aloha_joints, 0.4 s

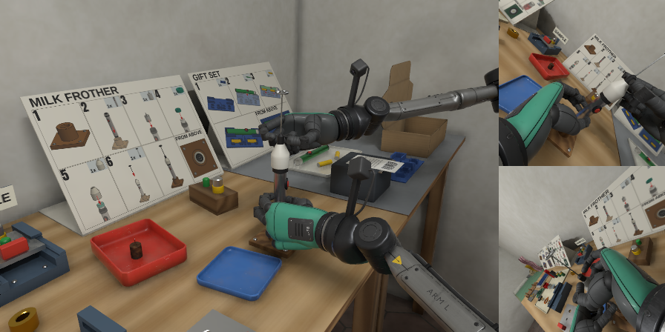R joints 60 46 -73 103 112 -5 35, 531 39 198, -8 98 -16, 100 8 0, 12, tips 17 28 106, 19 64 107, 7 44 64, -10 42 58, -22 41 52. L joints 2 18 -30 111 -42 -26 138, 526 37 88, 63 -76 -18, -77 -64 1, 17, tips 15 -31 124, 24 -63 125, 6 -63 125, -10 -43 56, -22 -41 51. Torso joints 243. Base. Camera 196 570 383, 56 -75 -34, -81 -59 -2
[0.027, 0.306, -0.518, 1.939, -0.729, -0.451, 2.416, 0.17, 0.015, -0.031, 0.124, 0.024, -0.063, 0.125, 0.006, -0.063, 0.125, -0.010, -0.043, 0.056, -0.022, -0.041, 0.051, 1.051, 0.803, -1.267, 1.793, 1.962, -0.081, 0.609, 0.12, 0.017, 0.028, 0.106, 0.019, 0.064, 0.107, 0.007, 0.044, 0.064, -0.010, 0.042, 0.058, -0.022, 0.041, 0.052, 0.243, 0.000, 0.000, 0.000]

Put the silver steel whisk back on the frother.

[0.027, 0.306, -0.518, 1.940, -0.729, -0.452, 2.416, 0.02, 0.016, -0.051, 0.117, 0.023, -0.054, 0.122, 0.005, -0.052, 0.121, -0.010, -0.043, 0.056, -0.021, -0.041, 0.051, 1.023, 0.817, -1.225, 1.800, 1.971, -0.109, 0.591, 0.22, 0.017, 0.020, 0.107, 0.017, 0.073, 0.107, 0.006, 0.043, 0.073, -0.010, 0.041, 0.064, -0.021, 0.040, 0.057, 0.243, 0.000, 0.000, 0.000]
